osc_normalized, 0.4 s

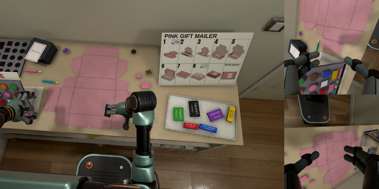R 368 -149 176, 0 47 -88, 0 88 47, 59, tips 0 -39 137, 12 37 138, -12 37 138. L 389 235 158, 47 -6 -88, -87 -18 -45, 59, tips 0 39 137, 12 -37 138, -12 -37 138. Base. Camera 165 -270 1004, 34 2 -94, 7 -100 0

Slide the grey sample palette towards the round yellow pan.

[-0.009, -0.001, -0.229, 0.000, 0.000, 0.000, 0.05, 0.000, 0.000, 0.000, 0.000, 0.000, 0.000, 0.000, 0.000, 0.000, -0.008, -0.001, -0.226, 0.000, 0.000, 0.000, 0.05, 0.000, 0.000, 0.000, 0.000, 0.000, 0.000, 0.000, 0.000, 0.000, 0.000, 0.000, 0.000]
